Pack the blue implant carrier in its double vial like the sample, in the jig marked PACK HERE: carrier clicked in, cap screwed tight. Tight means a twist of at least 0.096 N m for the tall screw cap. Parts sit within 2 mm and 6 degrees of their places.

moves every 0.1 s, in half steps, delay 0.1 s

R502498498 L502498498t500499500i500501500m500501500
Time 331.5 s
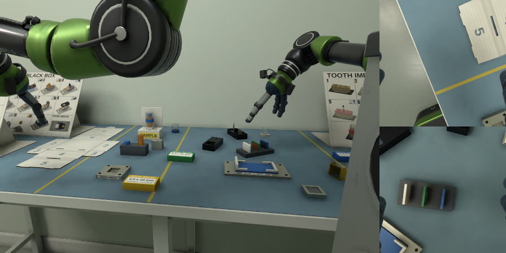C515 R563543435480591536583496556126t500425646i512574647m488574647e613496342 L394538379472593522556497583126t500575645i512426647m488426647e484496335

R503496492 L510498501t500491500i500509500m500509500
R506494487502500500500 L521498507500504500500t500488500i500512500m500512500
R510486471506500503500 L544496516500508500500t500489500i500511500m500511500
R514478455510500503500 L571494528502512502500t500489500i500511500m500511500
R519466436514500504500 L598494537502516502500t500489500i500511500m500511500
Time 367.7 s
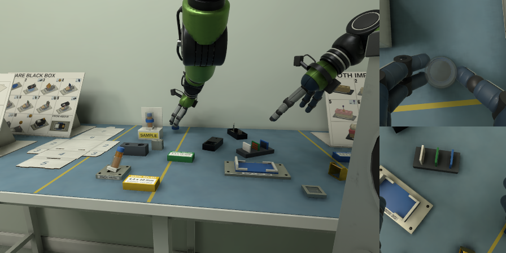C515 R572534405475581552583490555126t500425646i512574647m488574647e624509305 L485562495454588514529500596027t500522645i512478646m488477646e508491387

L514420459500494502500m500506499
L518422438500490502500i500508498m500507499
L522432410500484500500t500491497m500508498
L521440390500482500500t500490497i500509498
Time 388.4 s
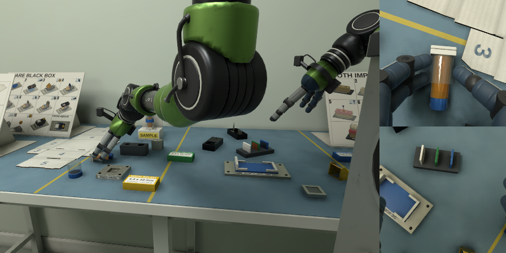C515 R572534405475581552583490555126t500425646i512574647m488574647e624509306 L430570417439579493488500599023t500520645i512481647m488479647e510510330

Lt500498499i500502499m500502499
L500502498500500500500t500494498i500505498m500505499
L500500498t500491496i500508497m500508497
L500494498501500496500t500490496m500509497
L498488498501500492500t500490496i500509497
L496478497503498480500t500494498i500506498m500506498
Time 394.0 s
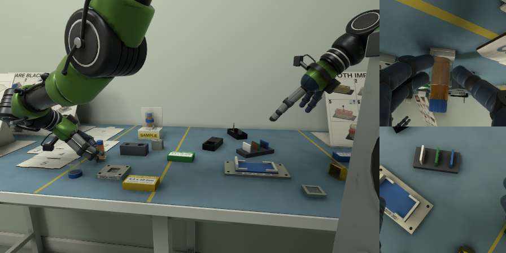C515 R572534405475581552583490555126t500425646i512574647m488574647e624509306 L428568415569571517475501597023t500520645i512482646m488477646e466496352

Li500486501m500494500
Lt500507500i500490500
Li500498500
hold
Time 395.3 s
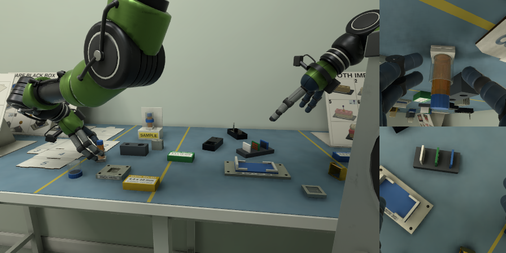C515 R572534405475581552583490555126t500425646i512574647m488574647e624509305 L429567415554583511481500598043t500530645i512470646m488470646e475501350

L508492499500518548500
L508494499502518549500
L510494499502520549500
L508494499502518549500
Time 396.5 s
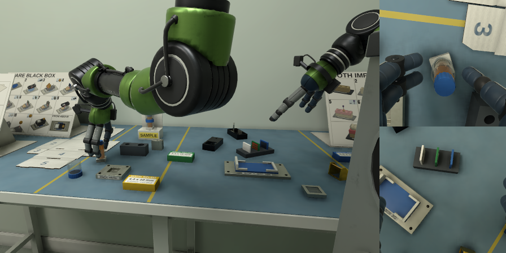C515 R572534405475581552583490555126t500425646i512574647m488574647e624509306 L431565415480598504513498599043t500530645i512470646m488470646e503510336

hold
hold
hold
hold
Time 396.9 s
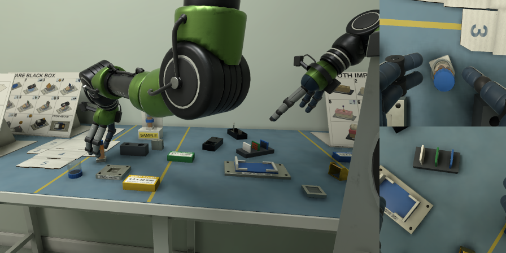C515 R572534405475581552583490555126t500425646i512574647m488574647e624509306 L431565415470595505517500599043t500530645i512470646m488470646e506510334

L502500498t500496500i500505500m500505500
L502504498
L504506499500500502500t500500501i500501500m500501500
L504508499t500496500i500503500m500502500
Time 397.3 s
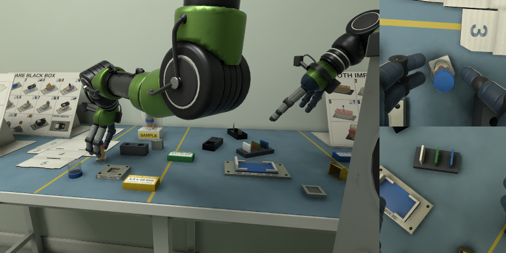C515 R572534405475581552583490555126t500425646i512574647m488574647e624509306 L431565415470595505517500598036t500527645i512474646m488474646e506510334

L504508499t500499500i500501500m500501500
L502508500t500497499i500502500m500503500
Lt500497500i500503500
Lt500496500i500504500m500504500
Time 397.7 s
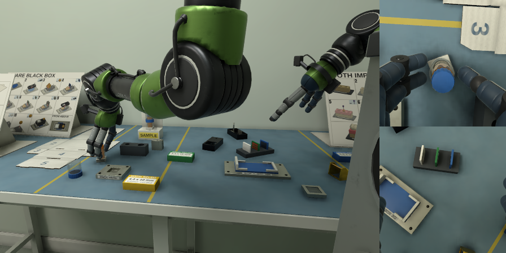C515 R572534405475581552583490555126t500425646i512574647m488574647e624509306 L431567416469595505517500598032t500525645i512476646m488476646e506510334

L500500498i500504500m500504500
Lt500496500i500504500m500504500
Lt500496500i500504500m500504500
Lt500496500i500504500m500504500
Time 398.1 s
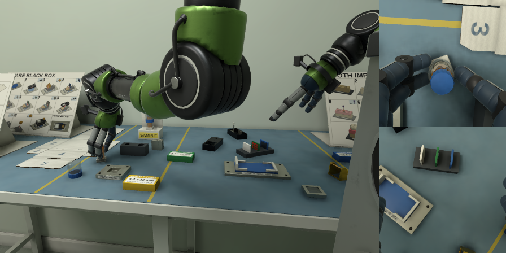C515 R572534405475581552583490555126t500425646i512574647m488574647e624509306 L431567416469595505517500598024t500521645i512480646m488480646e506510334

Lt500496500i500504500m500504500
Lt500499500i500501500m500501500
Lt500496499i500503499m500503499
L502490498t500492497i500505498m500506498
L503482496t500491496i500507497m500507497
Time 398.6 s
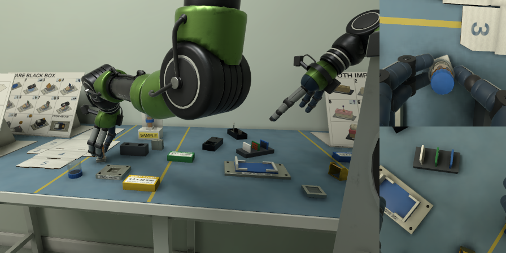C515 R572534405475581552583490555126t500425646i512574647m488574647e624509306 L431567416469595505517500598020t500519646i512482647m488481647e506510334

L510468487500504500500
L518464474500512500500t500491497i500507498m500508498
L535466450500522500500
L550478430500534500500i500507498
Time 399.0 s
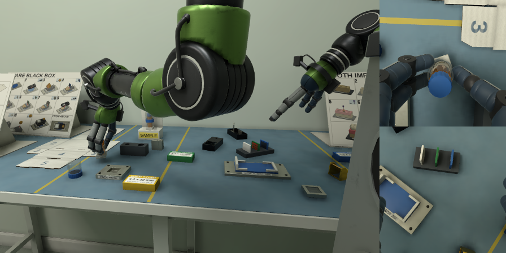C515 R572534406475581552583490555126t500425646i512574647m488574647e624509306 L433563414469595506521500598018t500518644i512482646m488482646e507510333

L560486415500542500500
L565492408500546500500
L562496412500544498500
L557502421500540498500
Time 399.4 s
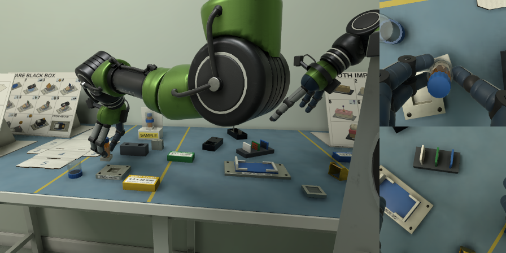C515 R572534405475581552583490555126t500425646i512574647m488574647e624509306 L442561401471595513541500591018t500517645i512482646m488482647e516510325

L542508443500530498500
L529510464500520500500
L515508482
hold
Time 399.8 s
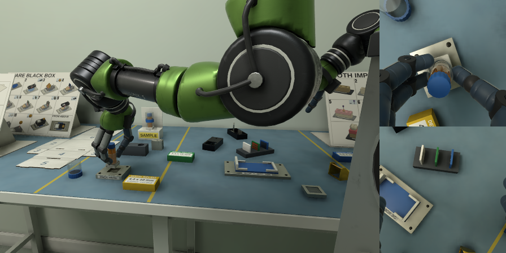C515 R572534405475581552583490555126t500425646i512574647m488574647e624509306 L449562393474595518556500583018t500517645i512482646m488482647e524508320

hold
hold
hold
L500500498496498497500
L500500500494498497500
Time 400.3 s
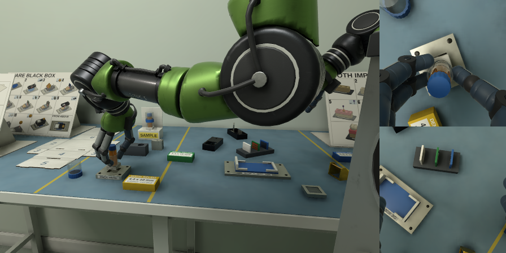C515 R572534405475581552583490555126t500425646i512574647m488574647e624509306 L449562392474595518556500583018t500517645i512482646m488482647e525508320

L498502500490496497500
L498504502489494494500
L498504502489494494500
L500504500491494495500
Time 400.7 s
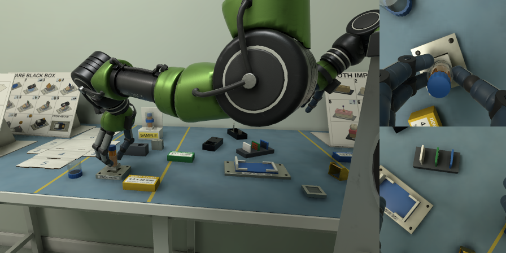C515 R572534405475581552583490555126t500425646i512574647m488574647e624509306 L449563392476596512555503584018t500517645i512482646m488482647e523509321

L500502500
hold
hold
hold
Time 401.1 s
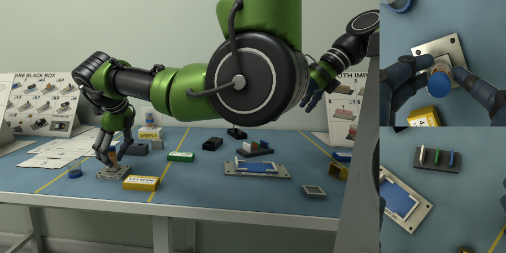C515 R572534405475581552583490555126t500425646i512574647m488574647e624509306 L449564392478597509553505585018t500517645i512482646m488482647e521509322

hold
Lt500493498i500508498m500509497
L502502498
L502506498
L502512498
L500514498
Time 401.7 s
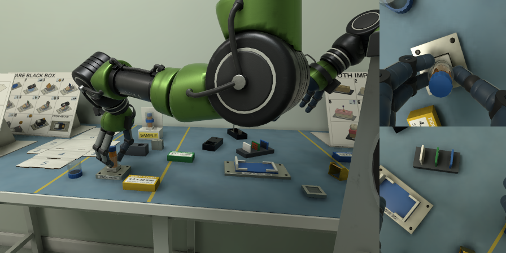C515 R572534405475581552583490555126t500425646i512574647m488574647e624509306 L449564392478597509553505585018t500518645i512483646m488482647e521509321

L500514498
L500510498
hold
hold
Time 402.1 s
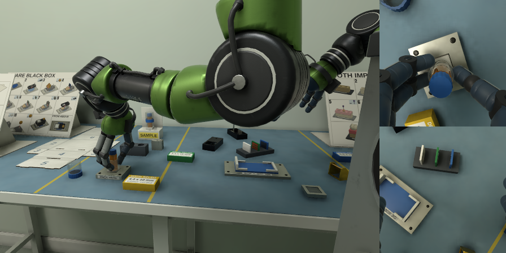C515 R572534405475581552583490555126t500425646i512574647m488574647e624509306 L449566392478597509553505585018t500518645i512483646m488482647e521509322

hold
Lt500496499i500503499m500504499
Lt500499500i500501500m500500501
Lt500502500i500499500m500498500
Lt500503500i500497500m500497500
Lt500504500i500496500m500496499
L500502500t500508500i500492500m500492500
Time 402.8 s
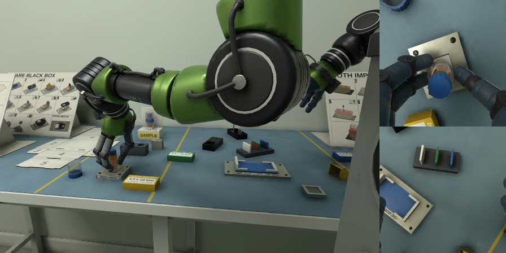C515 R572534405475581552583490555126t500425646i512574647m488574647e624509306 L449567392478597509553505585023t500521645i512480647m488480647e521509321

Lt500513500i500486500m500487500
hold
L500498498t500507500
Lt500503500
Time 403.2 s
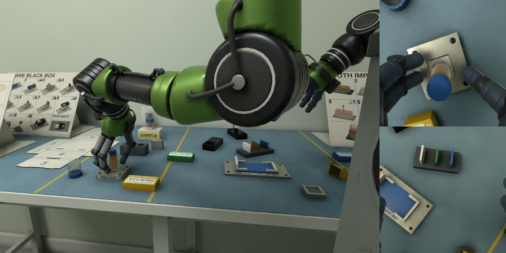C515 R572534405475581552583490555126t500425646i512574647m488574647e624509306 L449567393478597509553505585045t500532645i512469647m488469647e521509322

hold
hold
L502492498
L502478498
L500460498
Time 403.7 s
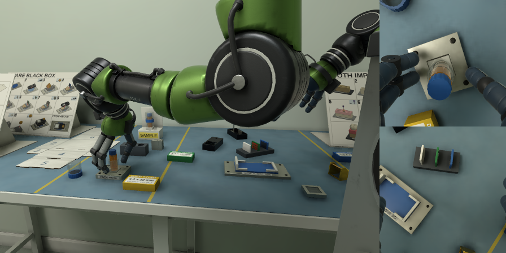C515 R572534405475581552583490555126t500425646i512574647m488574647e624509306 L449566392478597509553505585051t500534645i512466647m488467647e521509322

L500440498
L494428497502498502500
L486424496501496504500
L465436493505488507500
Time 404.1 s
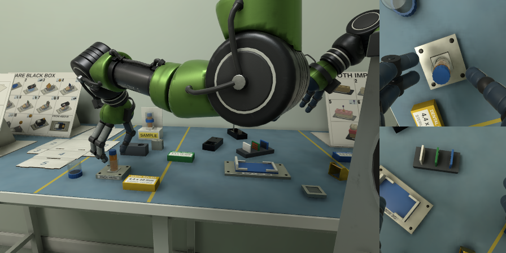C515 R572534405475581552583490555126t500425646i512574647m488574647e624509306 L448557392477597509553505585051t500535645i512466647m488467647e521509322

L433458489511480512500
L407480487516472516500
L391496485517468521500
L401512487514472518500
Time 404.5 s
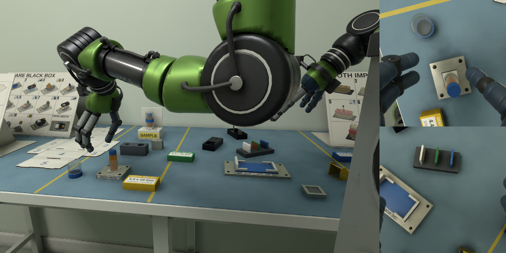C515 R572534405475581552583490555126t500425646i512574647m488574647e624509306 L436551391469594512541502591051t500535645i512466647m488467647e519509324

L423526490510480513500
L448534495505488509500
L468534498
L482526498
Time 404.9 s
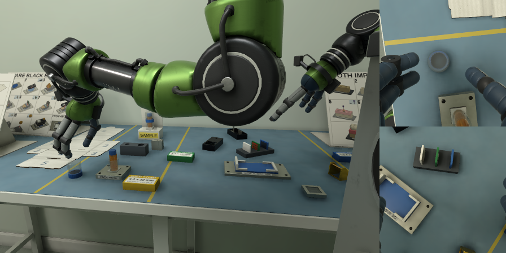C515 R572534405475581552583490555126t500425646i512574647m488574647e624509306 L426555390463592513533500595051t500535645i512466647m488467647e517510326

hold
hold
hold
hold
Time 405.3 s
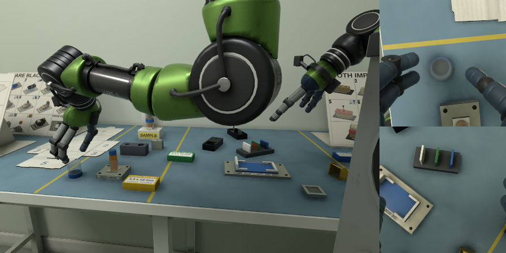C515 R572534405475581552583490555126t500425646i512574647m488574647e624509306 L424558390462592512532501595051t500535645i512466647m488467647e516510327

L502502498t500496500i500504500m500505500
L502508498t500495500i500505500
L502514498502500500500i500505500m500505500
L500522498t500499500i500501500m500502500
L500532498t500495499i500504499m500504499
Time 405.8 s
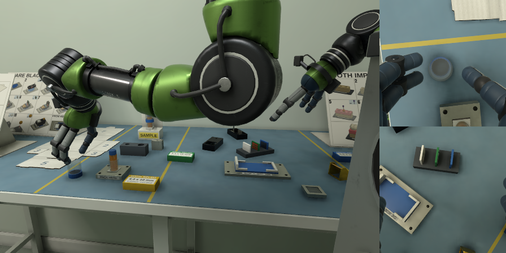C515 R572534405475581552583490555126t500425646i512574647m488574647e624509306 L424559390462591513532500595042t500530645i512470647m488471647e516510327

L500540498t500498500i500502500m500502500
L500538498t500494499i500505499m500505499
L500532498t500499500i500501500m500501500
L500520498t500496499i500503499m500504499
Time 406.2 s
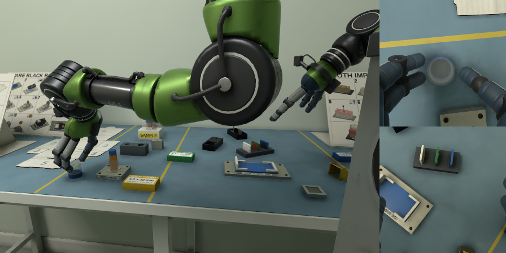C515 R572534405475581552583490555126t500425646i512574647m488574647e624509306 L424565390462591513532500595035t500526645i512473646m488475646e516510327

Lt500497501i500504501m500504501
L502504498t500497501
Lt500497501i500504501m500504501
Lt500501500i500505500m500501500
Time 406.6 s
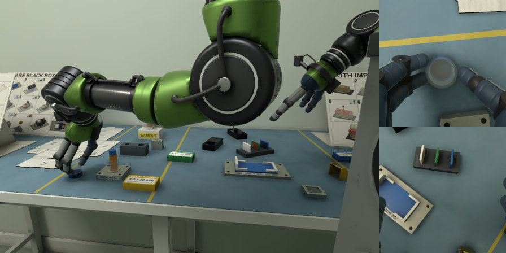C515 R572534405475581552583490555126t500425646i512574647m488574647e624509306 L424567390462591513532500595029t500523645i512477647m488478647e516510327

Lt500499499i500501499m500502499
Lt500494498i500503498m500505498
Lt500489497i500505498m500507498
L500498498t500488497i500508498m500509498
L500488498
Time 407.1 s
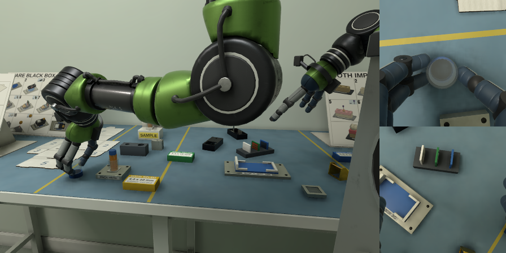C515 R572534405475581552583490555126t500425646i512574647m488574647e624509306 L424567390462591513532500595026t500522645i512478646m488479647e516510327

L500474498m500509497
L502452498500498500500
L506432499500496500500t500491497
L516418500500486500500
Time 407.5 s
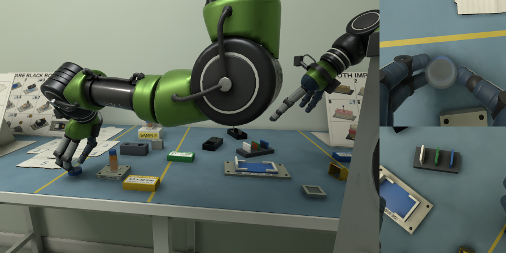C515 R572534405475581552583490555126t500425646i512574647m488574647e624509306 L424564390462591513532500595025t500521645i512478646m488479647e517510327

L528414502500476500500
L542418504500464500500
L554430505500456502500
L564450507500450502500
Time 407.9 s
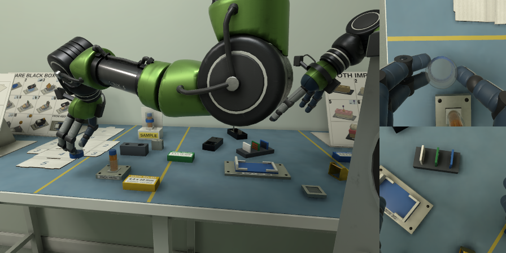C515 R572534405475581552583490555126t500425646i512574647m488574647e624509306 L427552390461592509522500598025t500521645i512478646m488479647e519509324

L570470507500450502500
L574486506502448502500
L574494506502450502500
L570500507502454502500
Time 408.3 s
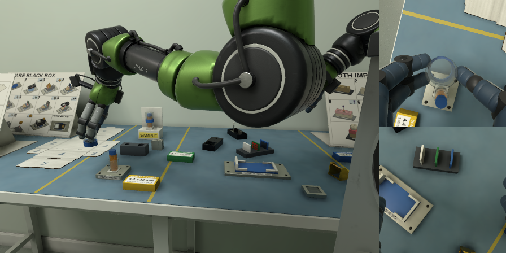C515 R572534405475581552583490555126t500425646i512574647m488574647e624509306 L438546391459591497494501600025t500521645i512478646m488479647e524508317

L560506506502460502500
L544510504502470500500
L526514501
hold
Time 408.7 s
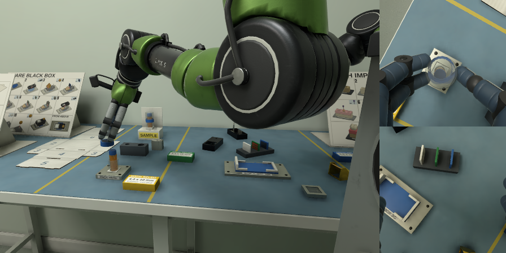C515 R572534405475581552583490555126t500425646i512574647m488574647e624509306 L448546392460591488470500596025t500521645i512478646m488479647e522507311

L506506499500496500500
hold
hold
hold
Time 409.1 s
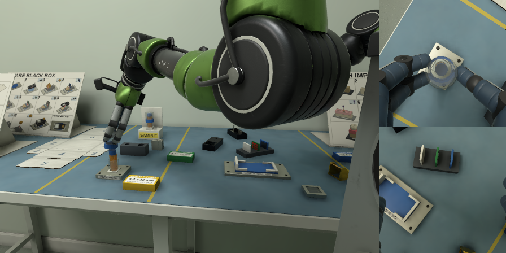C515 R572534405475581552583490555126t500425646i512574647m488574647e624509306 L449548392460591487468500595025t500521645i512478646m488479647e522507310

hold
L500502498
L498504500500500498500
L498512500
L498518500499500496500
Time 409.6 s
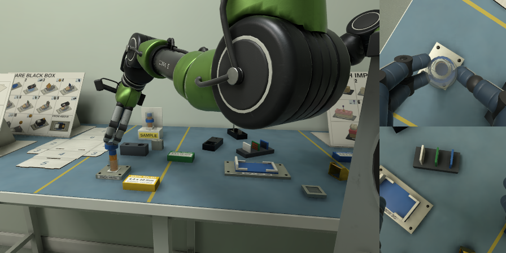C515 R572534405475581552583490555126t500425646i512574647m488574647e624509306 L449548392461591486468500595025t500521645i512478646m488479647e522507310

L500530500
L500540500
L500542500
L500538498
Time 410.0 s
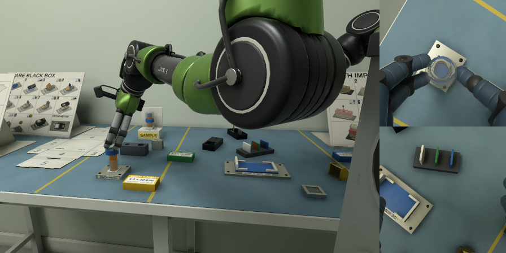C515 R572534405475581552583490555126t500425646i512574647m488574647e624509306 L449553393462592486468502595025t500521645i512478646m488479647e522507311

L500528498
L502520498
hold
hold
